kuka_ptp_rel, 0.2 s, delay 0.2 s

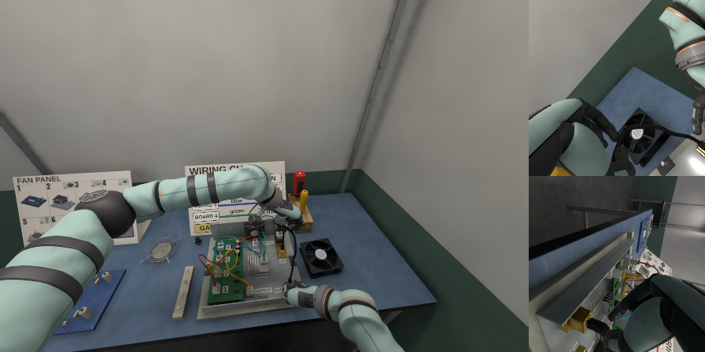R joints -1 20 -26 128 52 -67 -64, 373 -70 86, 75 9 -65, -13 99 -1, 5, tips 10 27 103, 13 52 104, 5 38 53. L joints 82 35 -68 94 108 -65 7, 454 -55 226, 0 0 -100, -13 99 0, 3, tips 15 -28 90, 15 -51 91, 6 -36 59. Torso joints 297. Base. Camera 122 3 644, 82 3 -56, 3 -100 0

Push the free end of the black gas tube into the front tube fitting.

R: PTP_REL {A1 1.00, A2 4.21, A3 3.71, A4 1.88, A5 5.64, A6 -1.17, A7 1.32}
R: GRIP(19.0)
R: SET_thumb({thumb_x -0.1, thumb_y -3.2, thumb_z -0.3})
R: SET_index({index_x -0.9, index_y 4.3, index_z -0.2})
R: SET_middle({middle_x 0.0, middle_y 0.4, middle_z 3.6})
L: PTP_REL {A1 1.89, A2 0.90, A3 0.74, A4 0.48, A5 2.28, A6 -1.43, A7 0.93}
L: GRIP(13.6)
L: SET_thumb({thumb_x -1.0, thumb_y 2.0, thumb_z 0.0})
L: SET_index({index_x -1.3, index_y -3.6, index_z 0.0})
